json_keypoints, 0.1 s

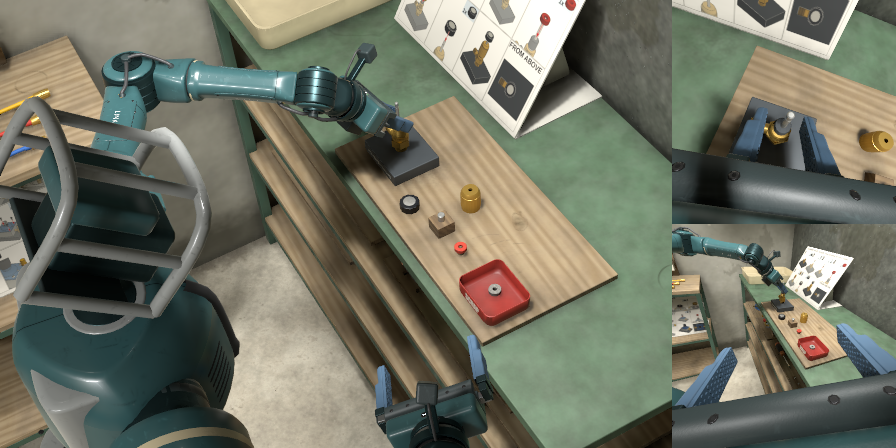R 379 -160 1111, 29 94 -20, 93 -22 30, 110. L 554 418 961, 67 18 -72, 26 -97 0, 37. Base. Camera 131 -912 2277, 14 65 -75, 94 -33 -11
{"right": {"points": [344.3, -272.5, 1135.2, 318.7, -145.7, 1091.5, 439.2, -174.5, 1131.0]}, "left": {"points": [473.8, 397.3, 1048.0, 561.0, 391.0, 961.1, 546.4, 446.0, 961.0]}, "base": [0.0, 0.0, 0.000]}

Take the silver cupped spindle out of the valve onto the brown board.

{"right": {"points": [344.2, -272.5, 1134.9, 318.6, -145.7, 1091.4, 439.1, -174.5, 1130.8]}, "left": {"points": [474.8, 397.6, 1046.5, 559.1, 403.0, 959.7, 550.7, 434.6, 959.6]}}
